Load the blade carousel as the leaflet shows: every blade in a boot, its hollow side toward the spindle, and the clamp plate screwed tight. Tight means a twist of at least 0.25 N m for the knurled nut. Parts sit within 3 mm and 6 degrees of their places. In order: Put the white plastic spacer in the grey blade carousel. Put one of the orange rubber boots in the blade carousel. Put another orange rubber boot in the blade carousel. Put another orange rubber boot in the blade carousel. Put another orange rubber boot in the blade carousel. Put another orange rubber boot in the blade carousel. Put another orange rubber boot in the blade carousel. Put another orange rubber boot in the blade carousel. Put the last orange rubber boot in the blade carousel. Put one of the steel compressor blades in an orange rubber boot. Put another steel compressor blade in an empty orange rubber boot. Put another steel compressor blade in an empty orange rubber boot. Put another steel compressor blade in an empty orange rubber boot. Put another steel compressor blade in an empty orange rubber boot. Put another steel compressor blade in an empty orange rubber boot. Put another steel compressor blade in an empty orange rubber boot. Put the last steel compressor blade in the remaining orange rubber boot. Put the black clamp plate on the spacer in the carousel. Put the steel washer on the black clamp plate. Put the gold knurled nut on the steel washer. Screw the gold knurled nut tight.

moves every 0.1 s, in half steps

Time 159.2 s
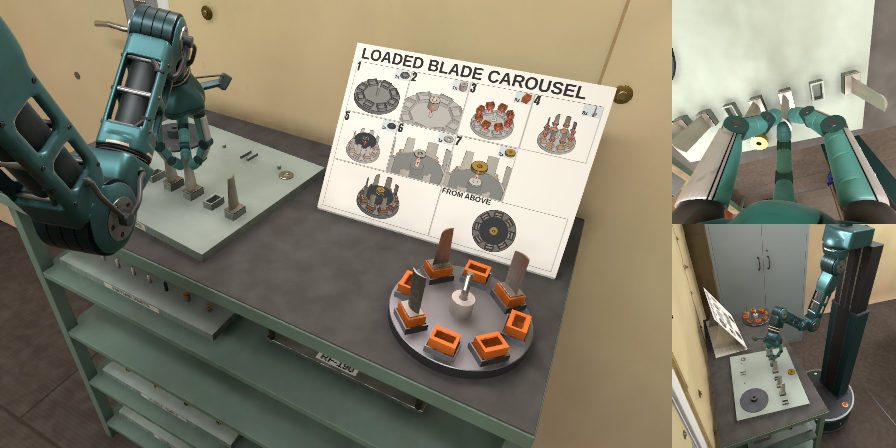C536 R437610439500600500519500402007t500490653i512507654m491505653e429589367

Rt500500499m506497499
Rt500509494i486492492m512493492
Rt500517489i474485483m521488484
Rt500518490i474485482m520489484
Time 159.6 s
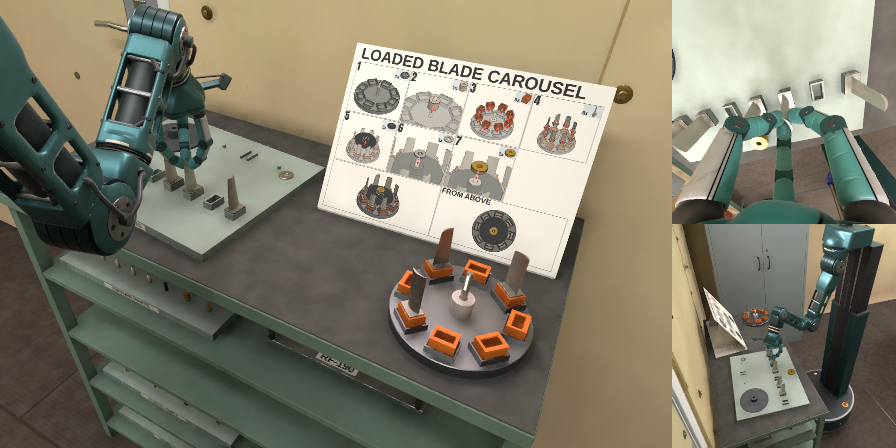C536 R437611439500600500519500402001t500492651i511507653m495503652e429589367

hold
R497498500
R497492500
R500486500m519490486
R500476500
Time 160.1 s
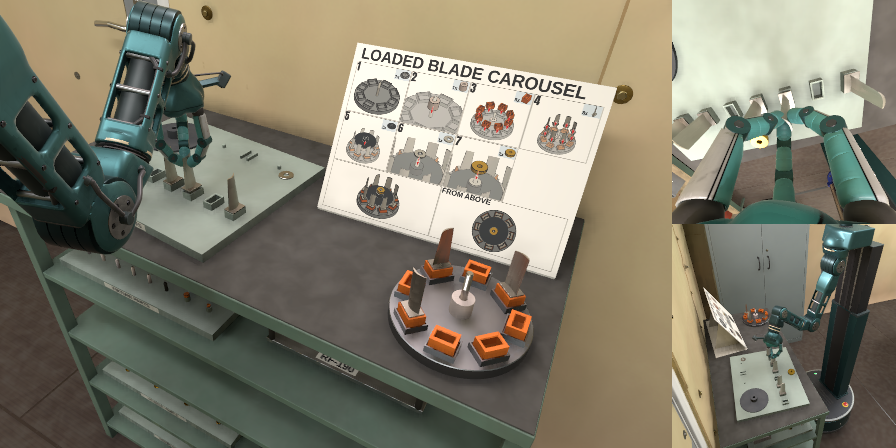C536 R437609439500600500520500402001t500493651i511507653m495503652e429589368

R501466499
R509454492501502499500t501517490i474484481m521489484
R520446486504506498500t501519488i471483478m523488481
R531442480507510498500t501521486i469481474m526487478
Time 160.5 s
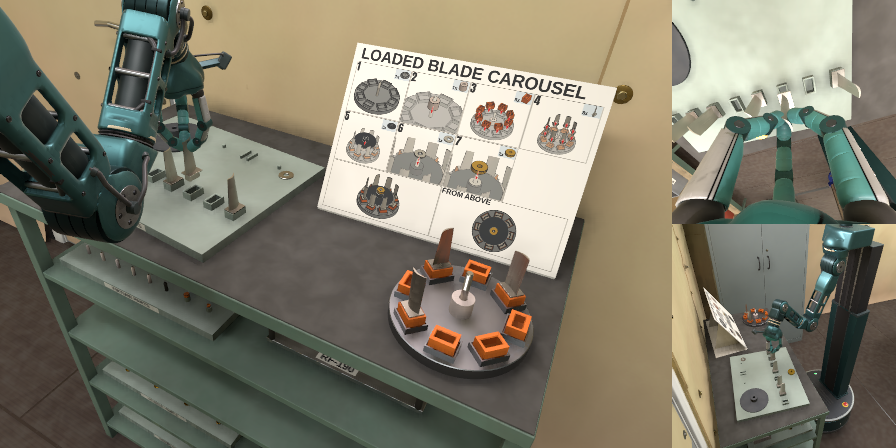C536 R439600437501600502518502402001t500493651i511507653m495503652e431587371

R544442475508512497500i468481473m527484475
R556444467508514497500t501521486
R567448458508516497500t501521486
R581460451508516494500
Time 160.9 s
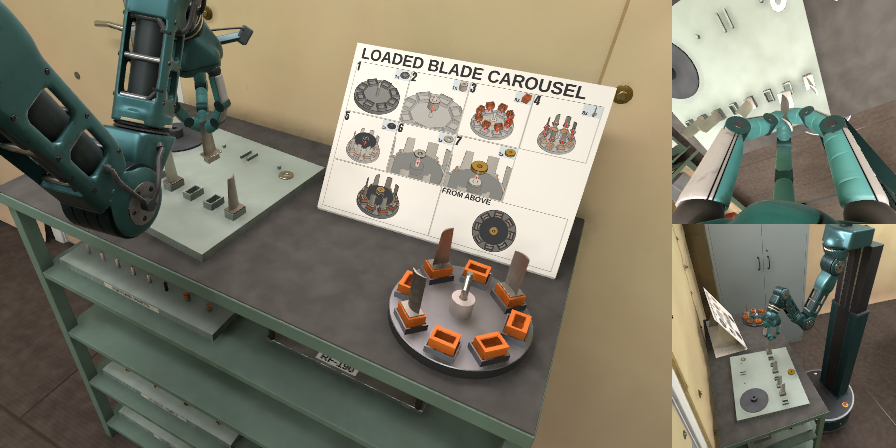C536 R451588430503600509507509401001t500493651i511506652m495503651e437586373

R589470448508518494500
R597478442508520497500
R604484437505520497500
R611490432503518497500
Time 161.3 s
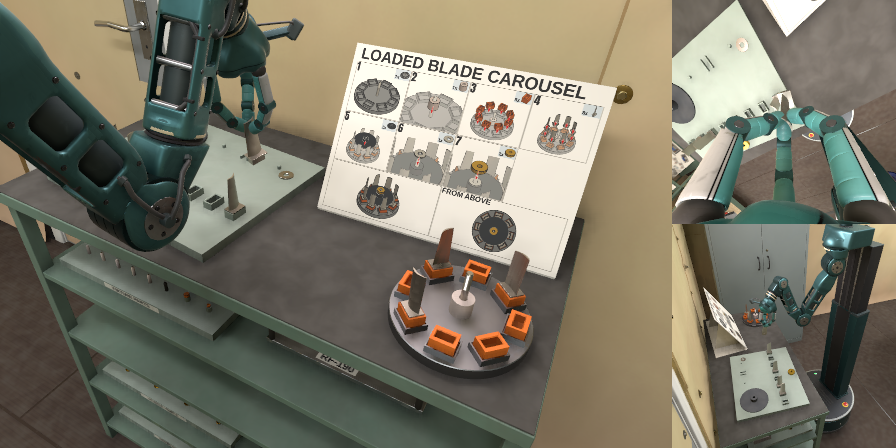C536 R469583420507599514495515401001t500493651i511506652m495503651e446586367

R612496431501518499500
R608502430500518500500
R602504427500518500500
R600502423497516500500
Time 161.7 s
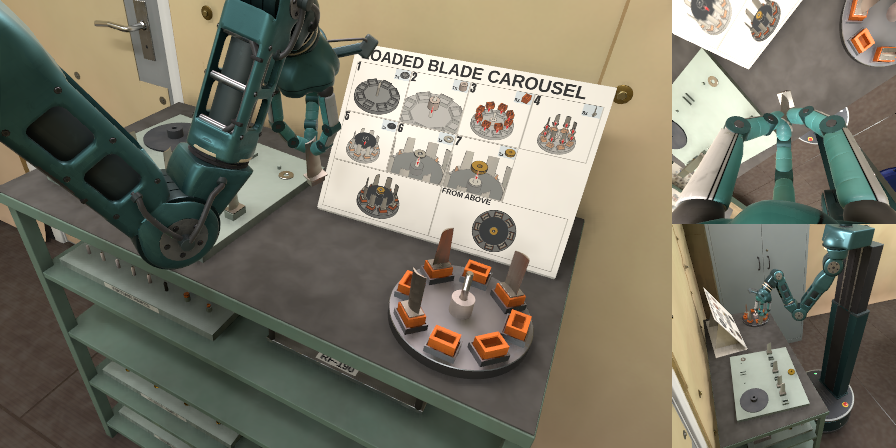C536 R493583405509599514482516403001t500493651i511506652m495503651e457585359

R600500420496516502500
R599500422495516503500t501521487
R597504423492514503500
R599508422490514505500
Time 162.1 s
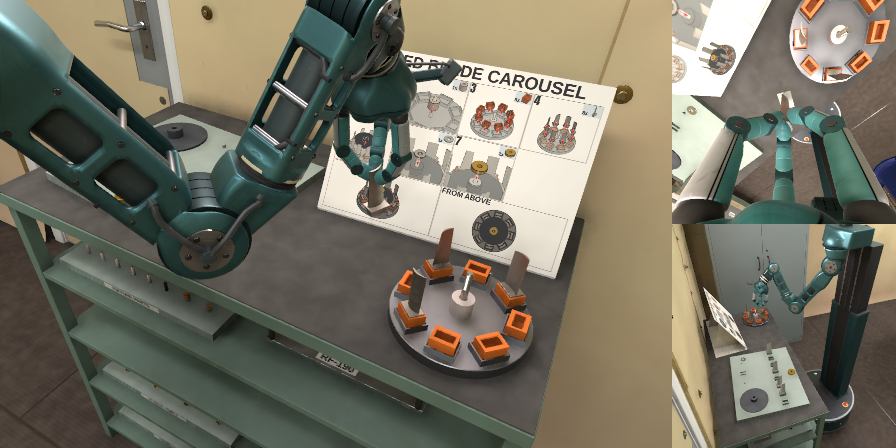C536 R517583386508599509469511405000t500493651i511506652m495503651e469580352

R596514422493512505500
R590520422493512505500t501521487
R583526424492512506500t501520487i467482473
R575534430492512506500t501520487i467482473
